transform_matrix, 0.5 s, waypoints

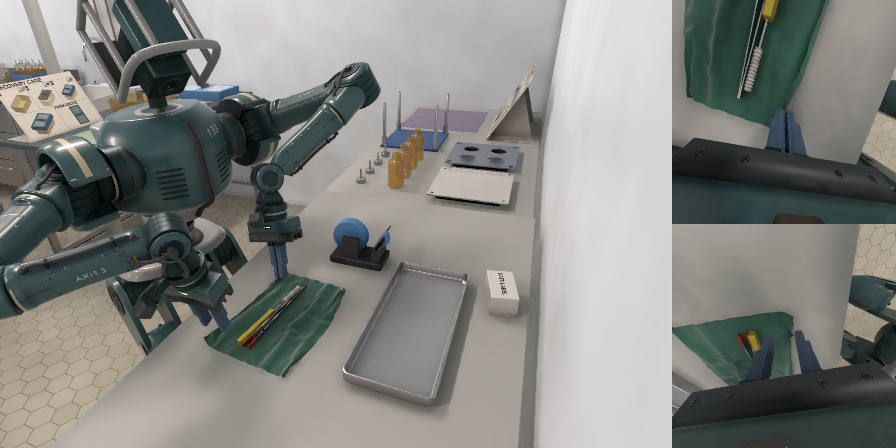R 361 -171 924, -6 24 -97, -97 -26 0, 31. L 319 34 898, 25 -19 -95, -95 -26 -20, 2. Base. Camera 933 -485 1440, -57 67 -48, 77 63 -5
right matrix: 0.255 -0.965 -0.060 0.361 -0.936 -0.262 0.236 -0.171 -0.244 -0.004 -0.970 0.924; gripper: 0.031
left matrix: 0.209 -0.946 0.248 0.319 -0.947 -0.259 -0.189 0.034 0.243 -0.195 -0.950 0.898; gripper: 0.002
base: 0.000 0.000 0.000

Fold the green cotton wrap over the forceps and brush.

right matrix: 0.258 -0.964 -0.062 0.353 -0.935 -0.265 0.235 -0.183 -0.243 -0.003 -0.970 0.904; gripper: 0.025
left matrix: 0.210 -0.946 0.248 0.320 -0.947 -0.259 -0.189 0.034 0.243 -0.195 -0.950 0.897; gripper: 0.004
